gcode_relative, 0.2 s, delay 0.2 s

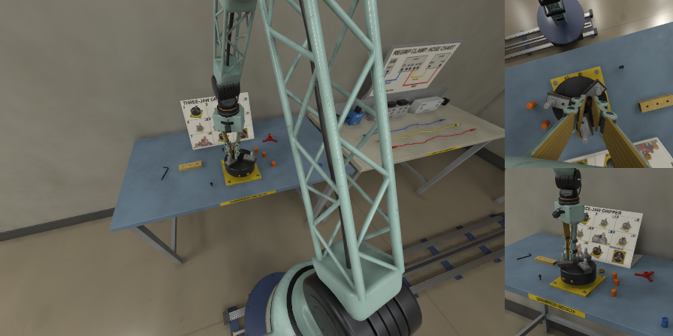R 697 120 148, 0 0 -100, 38 93 0, 18. Camera 56 190 745, 65 -17 -74, -26 -97 0

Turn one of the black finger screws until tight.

G91 G1 X-2.4 Y-2.1 Z-0.1 A0.1 B-0.1 C-17.4 S0.0
